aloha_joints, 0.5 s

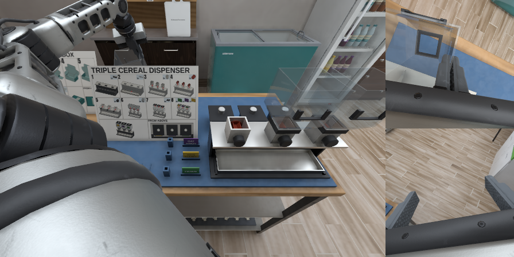R joints 124 76 -82 131 -114 102 -136, 414 -355 462, 77 -36 -53, -18 -92 36, 110. L joints 124 88 -112 69 76 -75 -141, 413 698 273, 36 31 -88, 83 -54 14, 3. Torso joints 487. Base. Head 45 46. Camera 97 57 511, 49 49 -72, 71 -71 0
[2.162, 1.534, -1.955, 1.201, 1.335, -1.310, -2.455, 0.02, 2.166, 1.319, -1.423, 2.283, -1.987, 1.774, -2.379, 1.00, 0.487, 0.000, 0.000, 0.000, 0.785, 0.802]

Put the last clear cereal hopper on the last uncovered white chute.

[2.247, 1.510, -1.773, 1.428, 1.160, -1.483, -1.592, 0.00, 2.166, 1.321, -1.423, 2.283, -1.987, 1.773, -2.380, 1.00, 0.487, 0.000, 0.000, 0.000, 0.785, 0.802]
